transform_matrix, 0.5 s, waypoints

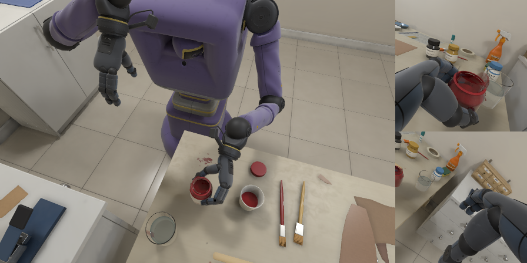R 538 -26 297, 0 0 -100, 100 0 0, 83, tips 17 -11 104, 26 92 107, 7 92 107. L 666 224 95, 57 -62 -54, -75 -66 -3, 53, tips 17 -5 106, 26 -74 107, 7 -74 107. Camera 841 268 649, -54 -17 -83, -31 95 0
right matrix: 0.000 1.000 -0.002 0.538 1.000 0.000 -0.002 -0.026 -0.002 -0.002 -1.000 0.297; gripper: 0.083; thumb: 0.017 -0.011 0.104; index: 0.026 0.092 0.107; middle: 0.007 0.092 0.107
left matrix: 0.338 -0.752 0.566 0.666 -0.419 -0.659 -0.625 0.224 0.843 -0.026 -0.538 0.095; gripper: 0.053; thumb: 0.017 -0.005 0.106; index: 0.026 -0.074 0.107; middle: 0.007 -0.074 0.107

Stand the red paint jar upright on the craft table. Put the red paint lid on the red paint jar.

right matrix: 0.001 1.000 -0.002 0.538 1.000 -0.001 -0.002 -0.026 -0.002 -0.002 -1.000 0.297
left matrix: 0.339 -0.750 0.568 0.667 -0.415 -0.661 -0.625 0.208 0.844 -0.024 -0.536 0.038; gripper: 0.039; thumb: 0.019 -0.039 0.100; index: 0.026 -0.050 0.102; middle: 0.007 -0.061 0.105
